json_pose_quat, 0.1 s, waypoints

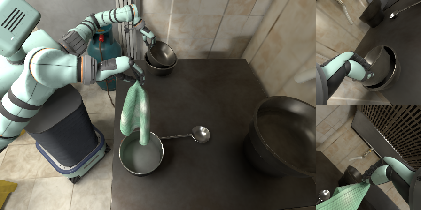R 612 131 1255, 38 48 -79, 49 62 61, 0, tips 12 32 105, 18 38 104, 3 42 106. L 280 579 947, 9 4 -99, -93 -37 -10, 0, tips 12 -34 104, 17 -44 104, 3 -43 106. Camera 845 -116 1613, -33 49 -81, 77 63 7
{"right": {"position": [0.612, 0.131, 1.255], "rotation": [0.104, 0.309, 0.895, 0.305], "gripper": 0.000, "thumb": [0.012, 0.032, 0.105], "index": [0.018, 0.038, 0.104], "middle": [0.003, 0.042, 0.106]}, "left": {"position": [0.280, 0.579, 0.947], "rotation": [0.043, -0.826, 0.562, -0.028], "gripper": 0.000, "thumb": [0.012, -0.034, 0.104], "index": [0.017, -0.044, 0.104], "middle": [0.003, -0.043, 0.106]}}

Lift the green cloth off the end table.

{"right": {"position": [0.613, 0.131, 1.256], "rotation": [0.104, 0.312, 0.894, 0.303], "thumb": [0.017, 0.068, 0.085], "index": [0.015, 0.018, 0.092], "middle": [0.005, 0.028, 0.098]}, "left": {"position": [0.279, 0.579, 0.947], "rotation": [0.046, -0.823, 0.565, -0.029], "thumb": [0.013, -0.061, 0.090], "index": [0.016, -0.025, 0.094], "middle": [0.005, -0.025, 0.093]}}
